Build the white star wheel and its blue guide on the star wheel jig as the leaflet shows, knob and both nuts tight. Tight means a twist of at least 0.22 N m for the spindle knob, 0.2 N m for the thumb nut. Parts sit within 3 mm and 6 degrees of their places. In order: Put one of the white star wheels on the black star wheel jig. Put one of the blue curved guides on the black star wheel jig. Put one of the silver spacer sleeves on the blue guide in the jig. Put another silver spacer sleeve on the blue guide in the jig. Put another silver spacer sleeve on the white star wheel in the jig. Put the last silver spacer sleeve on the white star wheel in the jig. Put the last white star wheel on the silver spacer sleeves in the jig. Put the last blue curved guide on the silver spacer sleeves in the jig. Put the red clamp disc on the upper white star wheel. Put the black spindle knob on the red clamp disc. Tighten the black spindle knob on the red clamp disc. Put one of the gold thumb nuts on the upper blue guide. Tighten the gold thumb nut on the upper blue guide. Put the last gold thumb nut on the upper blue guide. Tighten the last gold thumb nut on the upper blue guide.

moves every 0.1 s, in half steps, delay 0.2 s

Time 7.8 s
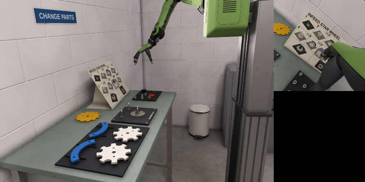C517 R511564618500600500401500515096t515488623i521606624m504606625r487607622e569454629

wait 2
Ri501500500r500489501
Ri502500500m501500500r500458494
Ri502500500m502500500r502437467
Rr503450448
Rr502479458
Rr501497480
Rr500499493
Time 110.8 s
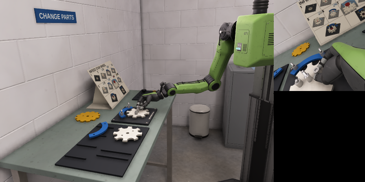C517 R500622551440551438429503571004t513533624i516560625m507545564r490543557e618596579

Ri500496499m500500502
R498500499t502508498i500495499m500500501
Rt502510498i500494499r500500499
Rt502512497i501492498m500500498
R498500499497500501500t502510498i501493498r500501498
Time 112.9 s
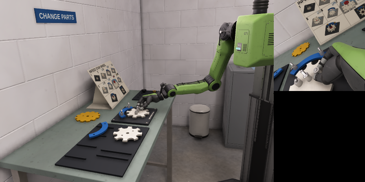C517 R500623551439549437430504571005t514533624i516560625m507545563r490543556e618596579

Rt502514496i501490497
R500504500
R500508500t503514496
Rt503513496
Rt502511497i501492497
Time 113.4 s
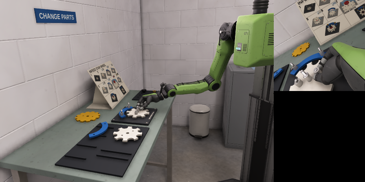C517 R500623551439549437430503571004t514533624i516560625m507545563r490543556e618596579

Rt502512497i502491497
Rt502513496i502490497
Rt501510497i501493498
Rt500503499i500497499
Rt499499500i499501500
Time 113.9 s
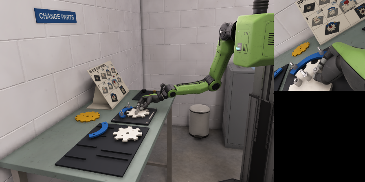C517 R500624551439549437430503571004t516533625i516560625m507545563r490543556e618596579

Rt500498500i500502500
Rt500497500i500504500
Rt500496500i500505500
Rt499493500i499508501m500498504r500498504
Rt499493500i499509501m500499506r500499505
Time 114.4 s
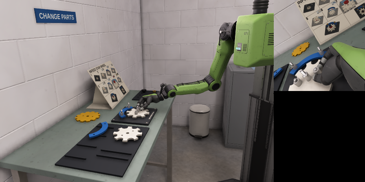C517 R500624551439549437430503571008t516531625i516562625m507545563r490543556e618596579

Rt499494500i498509501m500500506r500499505
Rt500499500i499508501m500500506r500499505
Rt500501500i498506500m500500505r500499504
R500502500t500502500m500499504r500499503
R500496500m499500502r500499502
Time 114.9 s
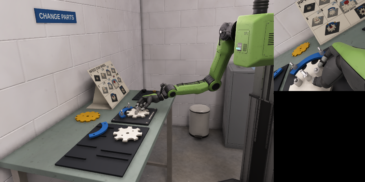C517 R500624551439549437429503571019t515523625i515570625m507544570r490541562e618596579

R500480500
R501460498500502500500m500500501
R508440502i501496501
R518434508500502500500i501495500
R543444518i501495500
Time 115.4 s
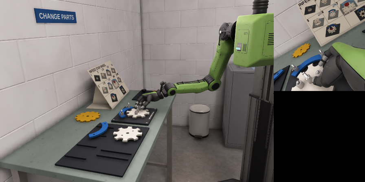C517 R500618551439549438430503571020t515525625i514575625m506544574r490540566e618595581

R566464522500498500500
R571480513498494499500
R562492504498494499500
R536500498
R513502498500498500500
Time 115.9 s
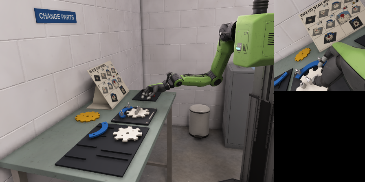C517 R512608555440549437430504571017t515525625i515570625m507543574r490540566e627591593

hold
hold
hold
hold
hold
